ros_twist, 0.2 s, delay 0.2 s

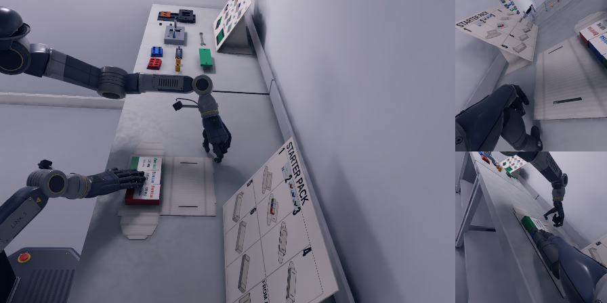R 370 -30 836, 19 17 -97, 72 65 26, 31, tips 55 104 74, 27 144 97, 4 155 100, -18 145 97, -40 123 85. L 667 141 862, 2 -5 -100, -42 90 -6, 30, tips 16 -15 109, 16 -77 108, 6 -44 74, -10 -41 66, -21 -39 60. Base. Camera 571 -805 1634, 12 78 -61, 99 -7 10

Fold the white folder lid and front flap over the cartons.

right_twist: {linear: {x: 0.000, y: 0.002, z: -0.009}, angular: {x: 0.00, y: 0.00, z: 0.00}}
right_gripper: {position: 0.029}
right_thumb: {thumb_x: 0.000, thumb_y: 0.000, thumb_z: 0.000}
right_index: {index_x: 0.000, index_y: 0.008, index_z: -0.011}
right_middle: {middle_x: 0.000, middle_y: 0.000, middle_z: 0.000}
right_ring: {ring_x: 0.000, ring_y: 0.000, ring_z: 0.000}
right_little: {little_x: 0.000, little_y: 0.000, little_z: 0.000}
left_twist: {linear: {x: -0.003, y: -0.004, z: 0.001}, angular: {x: 0.00, y: 0.00, z: 0.00}}
left_gripper: {position: 0.026}
left_thumb: {thumb_x: -0.004, thumb_y: 0.009, thumb_z: 0.001}
left_index: {index_x: -0.004, index_y: -0.012, index_z: 0.007}
left_middle: {middle_x: 0.005, middle_y: 0.000, middle_z: 0.005}
left_ring: {ring_x: 0.000, ring_y: 0.005, ring_z: 0.005}
left_little: {little_x: 0.000, little_y: 0.000, little_z: 0.000}
cmd_vel: {linear: {x: 0.000, y: 0.000}, angular: {z: 0.00}}
